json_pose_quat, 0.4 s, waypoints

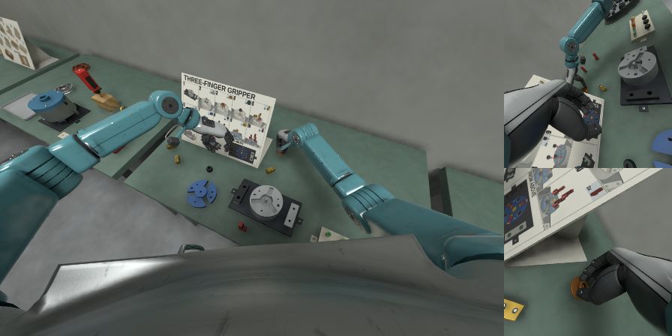R 570 -179 37, 0 0 -100, 99 17 0, 14, tips 15 32 125, 24 59 125, 7 62 125. L 483 81 174, 0 -1 -100, -16 99 0, 30, tips 15 -24 124, 24 -69 125, 6 -70 125. Base. Camera 96 -5 651, 53 -4 -85, -8 -100 0
{"right": {"position": [0.570, -0.179, 0.037], "rotation": [0.002, 0.644, 0.765, 0.001], "gripper": 0.014, "thumb": [0.015, 0.032, 0.125], "index": [0.024, 0.059, 0.125], "middle": [0.007, 0.062, 0.125]}, "left": {"position": [0.483, 0.081, 0.174], "rotation": [0.000, 0.082, -0.997, 0.003], "gripper": 0.030, "thumb": [0.015, -0.024, 0.124], "index": [0.024, -0.069, 0.125], "middle": [0.006, -0.070, 0.125]}, "base": [0.000, 0.000, 0.000]}

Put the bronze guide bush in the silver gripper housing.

{"right": {"position": [0.431, -0.122, 0.088], "rotation": [-0.002, 0.486, 0.874, -0.002], "gripper": 0.000, "thumb": [0.017, 0.042, 0.122], "index": [0.023, 0.055, 0.124], "middle": [0.006, 0.059, 0.124]}, "left": {"position": [0.483, 0.082, 0.174], "index": [0.024, -0.070, 0.125]}}
